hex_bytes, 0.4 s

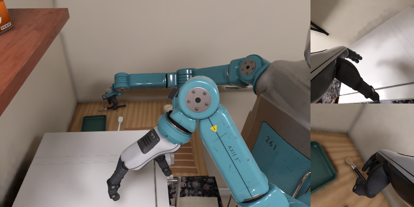R -215 767 994, -4 100 -1, -50 -1 86, 12, tips 18 28 107, 18 66 108, 7 44 74. L -27 442 321, 0 100 0, 92 0 40, 96, tips 15 12 123, 21 -106 124, 4 -106 125. Base. Camera 1704, 0 60 80, 100 0 0

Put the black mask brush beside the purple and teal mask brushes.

8078648497F37F881EE00800800800800800800800800800800800800800800800000800800800800800800800800800800800800
